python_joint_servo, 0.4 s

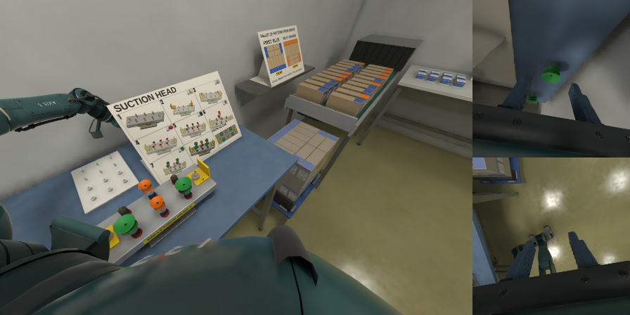R joints 127 73 -100 100 -74 112 47, 389 -401 1161, 1 0 -100, -30 -95 0, 54. L joints 101 73 -123 62 -48 46 125, 543 562 937, 53 -22 -82, 42 91 3, 59. Torso joints 409. Base. Head 15 46. Camera 107 21 1338, 67 18 -72, 26 -97 0
right.servo_j([2.221, 1.272, -1.752, 1.750, -1.297, 1.962, 0.817])
right.gripper.move(0.054)
left.servo_j([1.764, 1.270, -2.143, 1.081, -0.834, 0.809, 2.188])
left.gripper.move(0.059)
torso.move(0.409)
base.move(0.000, 0.000, 0.000)
head.move(0.262, 0.803)

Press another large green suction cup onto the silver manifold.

left.servo_j([1.654, 1.183, -2.117, 1.014, -0.732, 0.692, 2.228])
